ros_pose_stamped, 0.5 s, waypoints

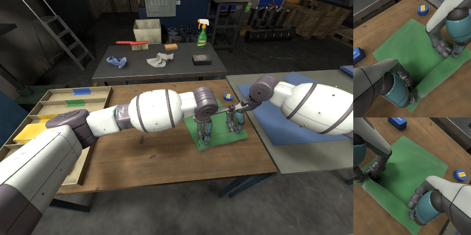R 562 -350 834, -50 -9 -86, 81 31 -50, 5, tips 22 46 153, 30 72 154, 6 72 154. L 521 -180 834, -50 -8 -86, -86 3 50, 7, tips 22 -43 154, 30 -70 155, 6 -70 155. Base. Head -6 50. Camera 206 -8 1405, 63 -6 -77, -10 -100 0
right_pose: {position: {x: 0.5625, y: -0.3496, z: 0.8337}, orientation: {x: -0.559, y: -0.786, z: 0.187, w: 0.186}}
right_gripper: {position: 0.0051}
right_thumb: {thumb_x: 0.0216, thumb_y: 0.0464, thumb_z: 0.1527}
right_index: {index_x: 0.0296, index_y: 0.0719, index_z: 0.1542}
right_middle: {middle_x: 0.0058, middle_y: 0.0719, middle_z: 0.1543}
left_pose: {position: {x: 0.5213, y: -0.1802, z: 0.8339}, orientation: {x: 0.679, y: -0.685, z: -0.152, w: 0.215}}
left_gripper: {position: 0.0069}
left_thumb: {thumb_x: 0.0217, thumb_y: -0.0430, thumb_z: 0.1540}
left_index: {index_x: 0.0299, index_y: -0.0703, index_z: 0.1550}
left_middle: {middle_x: 0.0055, middle_y: -0.0704, middle_z: 0.1548}
base: {forward: 0.0000, left: 0.0000, turn_left: 0.000}
head: {pan: -0.099, tilt: 0.881}

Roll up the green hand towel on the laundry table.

right_pose: {position: {x: 0.5560, y: -0.3509, z: 0.8409}, orientation: {x: -0.576, y: -0.811, z: 0.072, w: 0.074}}
right_gripper: {position: 0.0187}
right_thumb: {thumb_x: 0.0214, thumb_y: 0.0387, thumb_z: 0.1529}
right_index: {index_x: 0.0297, index_y: 0.0775, index_z: 0.1544}
right_middle: {middle_x: 0.0059, middle_y: 0.0778, middle_z: 0.1546}
left_pose: {position: {x: 0.5175, y: -0.1808, z: 0.8423}, orientation: {x: 0.700, y: -0.706, z: -0.061, w: 0.085}}
left_gripper: {position: 0.0154}
left_thumb: {thumb_x: 0.0216, thumb_y: -0.0415, thumb_z: 0.1530}
left_index: {index_x: 0.0299, index_y: -0.0755, index_z: 0.1550}
left_middle: {middle_x: 0.0055, middle_y: -0.0760, middle_z: 0.1544}
base: {forward: -0.0001, left: 0.0000, turn_left: 0.000}
